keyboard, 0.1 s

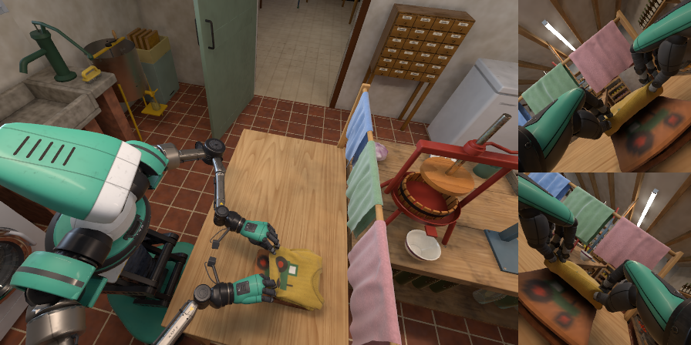R 76 831 218, 68 73 10, 71 -69 15, 0, tips 22 37 125, 20 54 127, 8 50 127, -13 47 121, -27 49 109. L 87 835 343, 64 73 -26, -68 69 27, 1, tips 13 -39 124, 25 -53 126, 3 -56 128, -13 -48 122, -28 -49 110. Base. Camera 1732, 4 76 64, 100 -5 0

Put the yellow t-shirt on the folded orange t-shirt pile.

R> a5 f5 w1 x1 L> a5 f5 w1 x1
